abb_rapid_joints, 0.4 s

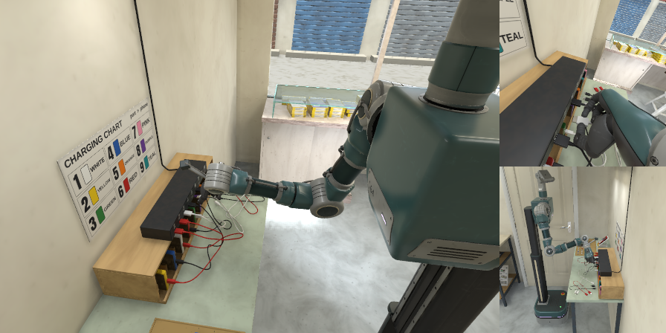R joints 7 18 -8 103 -23 -95 106, 513 -324 129, 41 -4 -91, -7 -100 1, 5, tips 18 32 107, 18 59 108, 6 45 65, -10 42 57, -22 41 52. Torso joints 904. Base. Camera 285 386 731, 8 -84 -54, -99 -12 3
MoveAbsJ [7.3,18.3,-8.4,103.3,-22.8,-94.7,106.3], vmax, fine, tool0;
g_MoveTo 4.6;
Set_thumb [18.4,32.5,106.6];
Set_index [18.4,59.5,108.4];
Set_middle [6.5,44.6,64.9];
Set_ring [-9.9,42.0,57.4];
Set_little [-22.1,41.0,52.1];
Set_torso [903.7];
Set_base [0.0,0.0,0.0];

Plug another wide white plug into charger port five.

g_MoveTo 0.0;
Set_thumb [18.4,35.6,105.1];
Set_index [19.1,55.4,106.4];
Set_middle [6.5,44.5,64.5];
Set_ring [-10.0,41.9,57.3];
Set_little [-21.8,41.0,52.2];
